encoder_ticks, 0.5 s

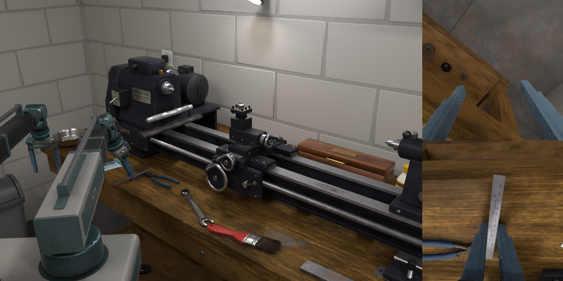R joints -5 92 97 -17 -79 59, 690 -183 17, 22 -28 -94, 79 61 0, 13. L joints 0 144 198 0 -90 0, 793 170 1, 0 0 -100, 0 100 0, 80. Torso joints 571. Camera -710 -479 715, 93 0 -38, -2 -100 -3
1990,92,97,1849,1150,2720,13,2048,144,198,2048,1024,2048,80,571

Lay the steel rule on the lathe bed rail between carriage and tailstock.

1983,85,89,1811,1170,2734,9,2048,144,198,2048,1024,2048,80,571
